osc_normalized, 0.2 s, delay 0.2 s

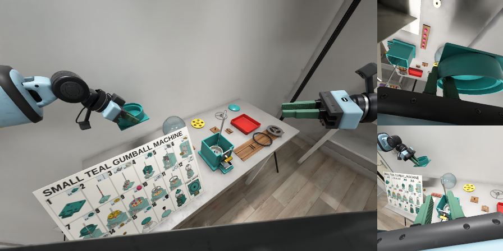R 396 -319 361, 49 80 -35, 85 -53 0, 30. L 516 177 260, 32 -47 -82, 82 57 -1, 12. Base. Camera 115 -6 575, 74 -6 -67, -8 -100 0

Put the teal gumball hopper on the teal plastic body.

[0.000, 0.000, 0.000, 0.000, 0.000, 0.000, 0.45, -0.008, -0.140, 0.176, 0.000, 0.000, 0.000, 1.00, 0.000, 0.000, 0.000]
